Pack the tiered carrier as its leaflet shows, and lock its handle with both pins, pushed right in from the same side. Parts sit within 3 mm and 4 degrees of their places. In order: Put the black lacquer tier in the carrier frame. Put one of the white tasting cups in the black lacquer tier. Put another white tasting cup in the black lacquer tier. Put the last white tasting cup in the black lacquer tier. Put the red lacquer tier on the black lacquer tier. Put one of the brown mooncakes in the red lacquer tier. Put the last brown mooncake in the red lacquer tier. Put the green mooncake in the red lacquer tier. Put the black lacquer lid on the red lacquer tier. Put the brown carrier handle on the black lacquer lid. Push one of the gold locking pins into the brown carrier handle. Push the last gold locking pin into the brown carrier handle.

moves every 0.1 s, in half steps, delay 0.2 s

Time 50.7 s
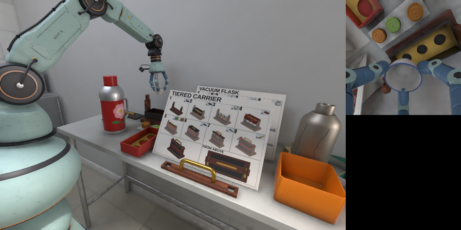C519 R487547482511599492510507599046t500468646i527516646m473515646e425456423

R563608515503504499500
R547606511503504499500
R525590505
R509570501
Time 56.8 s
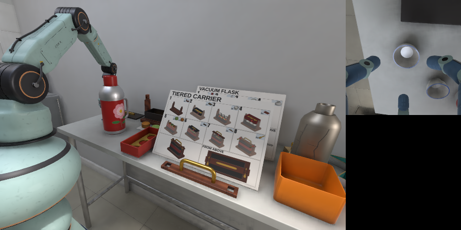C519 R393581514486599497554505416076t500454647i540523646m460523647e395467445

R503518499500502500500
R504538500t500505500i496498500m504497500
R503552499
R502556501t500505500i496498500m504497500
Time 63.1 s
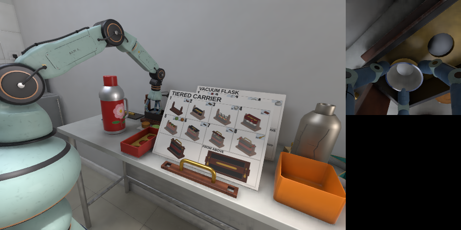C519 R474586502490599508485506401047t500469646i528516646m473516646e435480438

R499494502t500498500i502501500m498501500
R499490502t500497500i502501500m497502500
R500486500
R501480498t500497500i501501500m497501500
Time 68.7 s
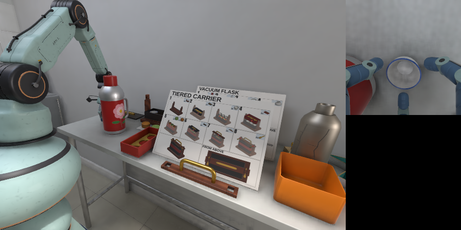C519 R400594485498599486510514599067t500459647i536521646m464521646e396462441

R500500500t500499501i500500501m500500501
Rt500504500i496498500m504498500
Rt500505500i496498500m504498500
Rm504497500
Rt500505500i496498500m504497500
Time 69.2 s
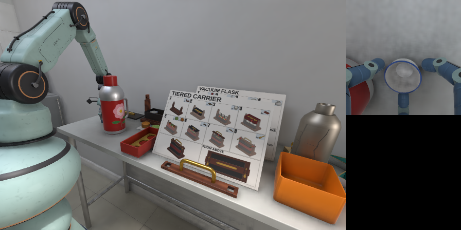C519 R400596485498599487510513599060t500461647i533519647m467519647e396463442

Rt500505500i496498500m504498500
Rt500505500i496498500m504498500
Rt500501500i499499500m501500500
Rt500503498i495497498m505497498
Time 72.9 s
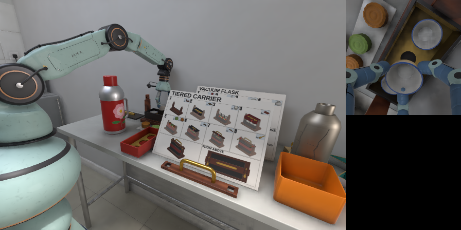C519 R488577494493599489549513586046t500469646i527516646m473515646e440486438

hold
R500502500
hold
R500502500
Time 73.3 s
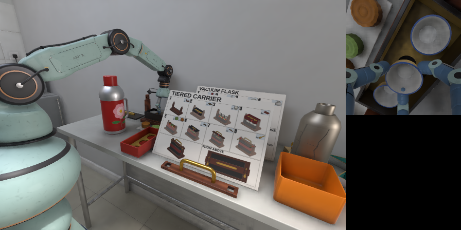C519 R489582494494599489549513586046t500469646i527516646m473515646e440488439

R498506499500502500500
R497512501i490494497m511495497
R497518501
R500518500501500498500
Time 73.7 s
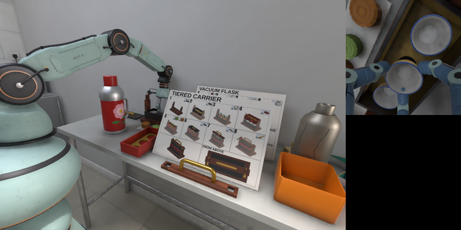C519 R488583494494599489550513586046t500469646i527516646m473515646e440488439

R500516500
R500512500
hold
Rt500506498i492496497m508496497
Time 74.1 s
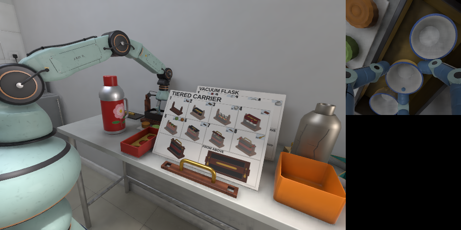C519 R488587494495599489550512586046t500470646i527516646m473515646e440489439

Rt500502499i497499499m503499499
Rt500499500i501501500m499501500
R502500501t500497500i502501500m497501500
R502498501t500498500i501500500m499500500
R500494500t500497500i502501500m498501500
R500490500t500496500i503501500m497502500
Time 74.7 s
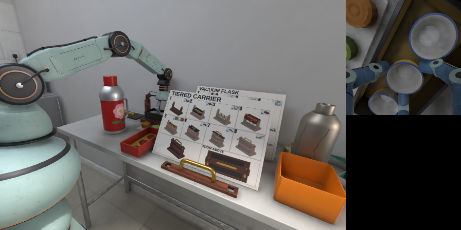C519 R488587494495599489550512586050t500468646i529517646m472517646e440490440

R500486500t500495500
R500480500i501501500
R500470500t500496501
R500462500t500499501
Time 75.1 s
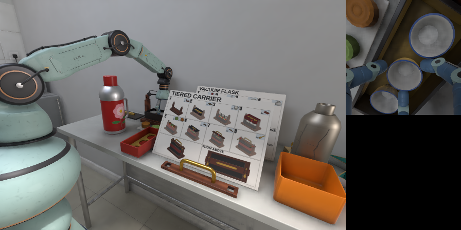C519 R488585494495599489550512586056t500465646i532518646m469518647e440489439

R500456500
R500456500
R500474500i501500500
hold
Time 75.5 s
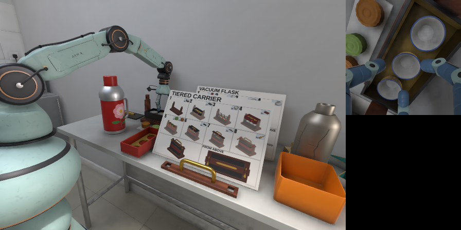C519 R489576494495599490550512586058t500463647i532518646m468518647e439485438

R500500500
hold
R498498496500502500500
R494496474500510500500
R492494447499518497500
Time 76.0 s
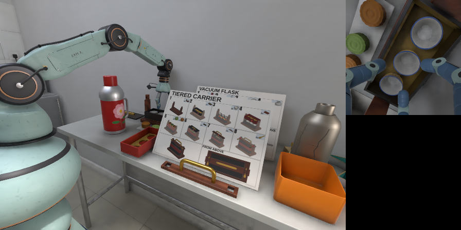C519 R488574494495599489550512586058t500463647i532518646m468518647e439484438

R487490414500534493500
R482486395502550489500
R480484387500560488500
R481484390500564488500
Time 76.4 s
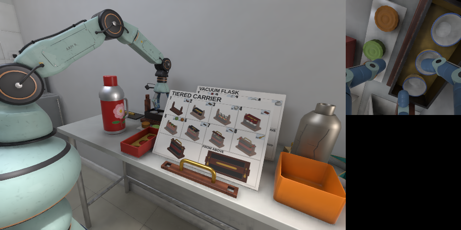C519 R486572481496599491566510574058t500463647i532518646m468518647e437473431

R483486393502566489500
R483486398502568489500t500494500i505503500m494503500
R483488400502566489500t500482500i515509500m484509500
R483488398504568489500t500471500i525515500m475515500
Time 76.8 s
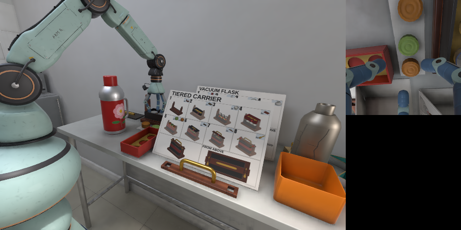C519 R483569457501600493594502535058t500463647i532518646m468518647e430455417

R481486392504566489500t500464500i531518500m468518500
R482488388505566491500t500467496i531518495m469518495
R481500390504560493500t500466488i532518487m468518487
R482514395504552493500t500477489
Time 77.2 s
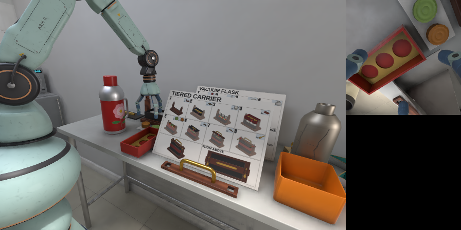C519 R479566431506600496597493479134t500424647i564537647m435537647e421443401

R488536433503534495500t500485491
R495552469501518498500t500496497
R500540493
Rt500498499
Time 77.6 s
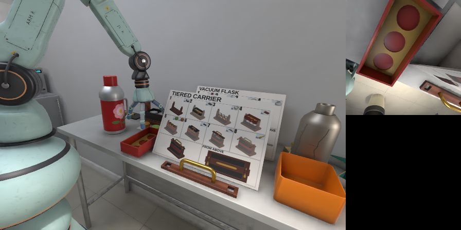C519 R476571416509600497588491453142t500401636i585549635m415549636e420440395

Rt500499500
Rt500499500
R502504501t500501500
R502522501
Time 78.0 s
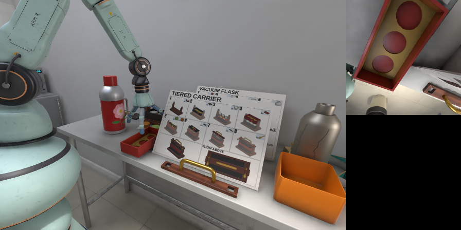C519 R476575416509600496587491452142t500399635i586550635m414550635e423442397

R500542500498500499500t500505504i496498504m504498504
R500558500t500507504i494497504m506497504
R502564501t500504503i497498503m503498503
R500558500501498498500t500507503i493496504m508495504
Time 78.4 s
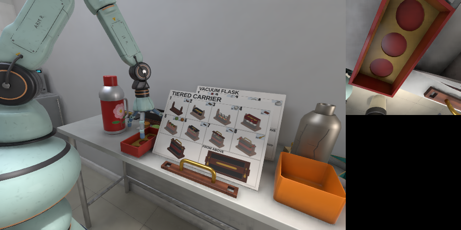C519 R476581416509599495587490452142t500402637i585549636m415549636e426444399

R500546500t500511505i486492507m514492507
R500526500t500503502i498499502m503499502
R500514500t500499501i501501501m498501500
Rt500497500i504502499m495503499
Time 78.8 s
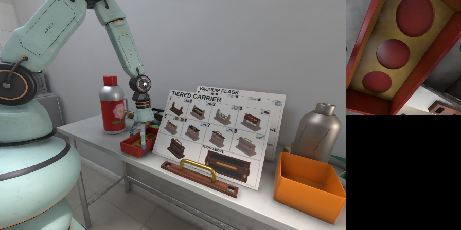C519 R476593416510599495588489453142t500413642i574542643m427542643e435452404

Rm498501500
Rt500505503i495497503m503498502
Rt500514504i491495505m510494505
Rt500513504i491495505m510494505
Ri492496503m508495503
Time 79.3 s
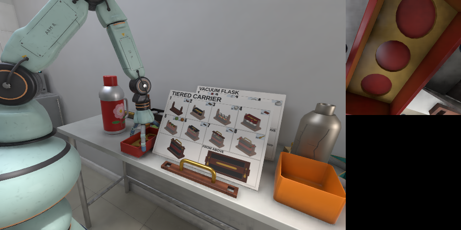C519 R476593416510599495588489453142t500411643i577544642m422545642e436452404

Rt500495499i488493501m511494501
Rt500488496i489494500m512493500
Ri499499500m505497500
Ri505503500m505497500
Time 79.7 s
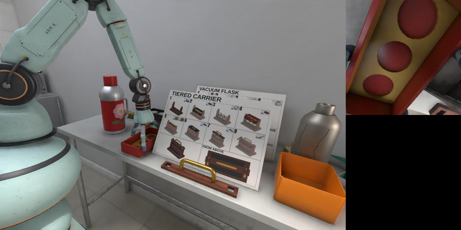C519 R476593416510599496588489453139t500422646i566539647m433539646e436452404

Rm505497500
Rm505497500
Rt500505502i499499500m501499500
Rt500520507i487492503m511493502
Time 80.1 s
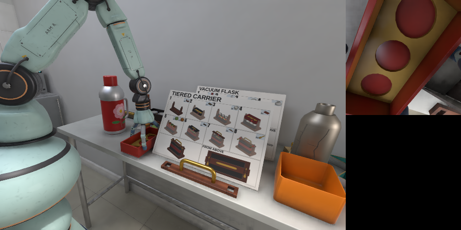C519 R476593416510599496588489453139t500411642i566538647m442534646e436452404

Rt500529508i474485504m523487501
Rt500533506i466481502m532481498
R500502500i474482500m526480496
Rt500531503i484481499m518477496
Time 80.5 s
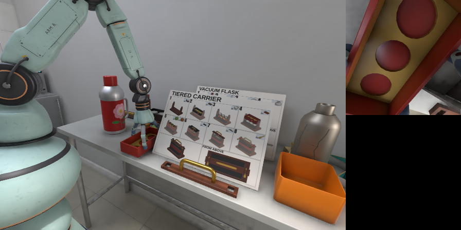C519 R476593416510599496588489453121t500421646i557535649m450532647e436452404

Rt500529503i494480499m511474496
Ri495479499m509473496
hold
R499496502i497479499m507472497
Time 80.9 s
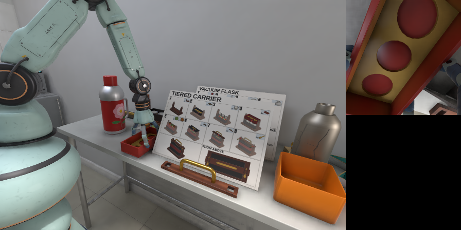C519 R476593416510599495588489453106t500422646i542534650m462533647e436452404

R499478502
R501456505498496499500i499479499m505471496
R507434525497484498500i500479499m504470496
R510418550497470501500i501479499m504469496
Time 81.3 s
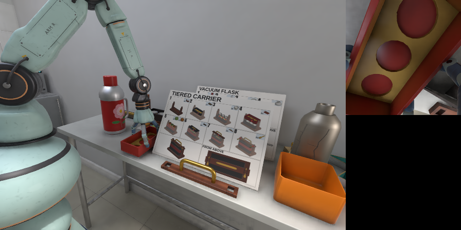C519 R476592416510599495588489453106t500421645i543534649m462533647e434451404

R515410566497460501500i503479499m503469496
R515406573497454501500
R517408574498452503500i504478499m503471497
R517408574498450503500
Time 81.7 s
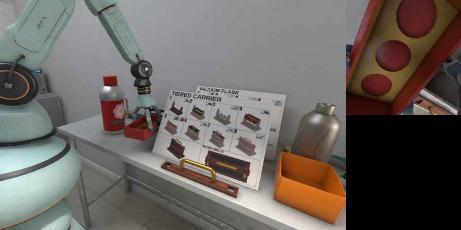C519 R478575425511599495595488472107t500421645i543533649m461532647e424444401

R518408577499446502500t499531505i504477499m502471497
R517412579501444503500i484484498m516481496
R520422585502444504500
R522436594503444502500
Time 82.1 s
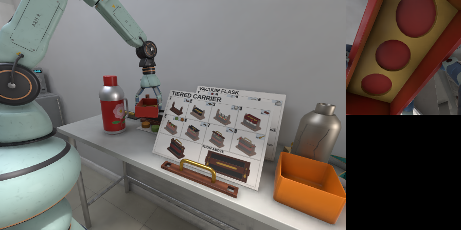C519 R482555442512599498599489510107t500420644i544532649m462532647e418441401

R523466604502444501500
R526490614502442501500
R527502617503444502500
R527502617504448500500
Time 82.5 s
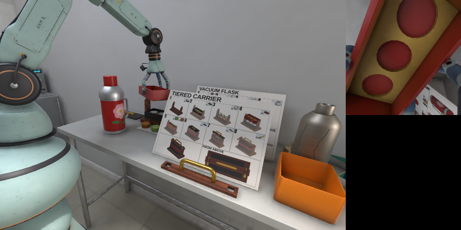C519 R486542462510599503586490550104t500423645i540534649m464535647e420445407

R526500612504454500500
R522504603504462500500
R516522569504474500500
R509536533503486499500
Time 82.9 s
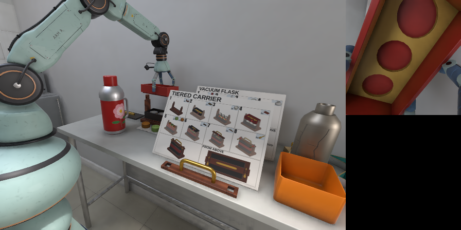C519 R491542487506599508560490579104t500423645i539535649m464535647e429458421

R504524509
R500508500
hold
hold
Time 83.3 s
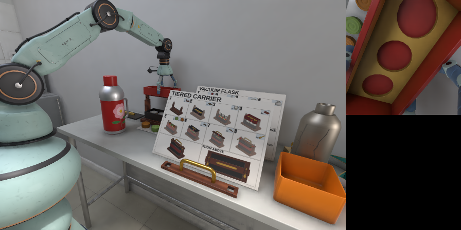C519 R494547497505599510549489587104t500423645i539535649m464535647e433466428

hold
R501500498503502499500
R501500498504502500500
R501504498
